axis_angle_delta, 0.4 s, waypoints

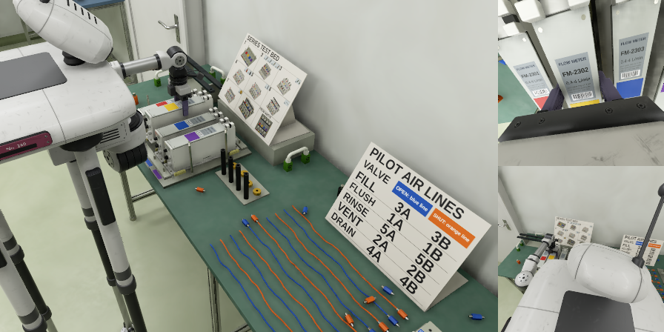R 583 355 138, -1 0 -100, -1 -100 0, 58. Base. Camera -15 -1045 1082, 42 64 -64, 84 -55 1

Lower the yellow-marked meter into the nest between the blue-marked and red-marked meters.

position: -0.1 -0.1 -0.3; rotation: -0.06 -0.99 -0.15 0.1; gripper: 4.8
base: 0.0 0.0 0.0
